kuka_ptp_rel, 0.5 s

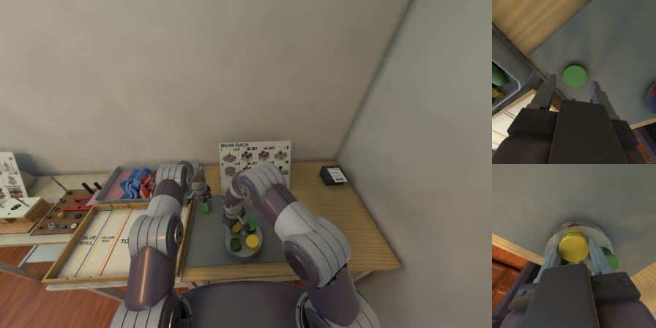R joints -33 40 29 84 0 26 -13, 409 40 102, 1 0 -100, 73 -69 0, 55. L joints 2 65 12 65 0 38 -46, 562 207 64, 0 0 -100, -69 -73 0, 67. Torso joints 804. Base. Camera 23 -3 865, 72 -2 -69, -3 -100 0

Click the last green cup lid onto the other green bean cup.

R: PTP_REL {A1 -0.20, A2 -3.93, A3 -0.79, A4 2.18, A5 -0.05, A6 2.48, A7 0.24}
R: GRIP(44.6)
L: PTP_REL {A1 -0.03, A2 -0.35, A3 0.20, A4 0.38, A5 -0.03, A6 -0.30, A7 0.05}
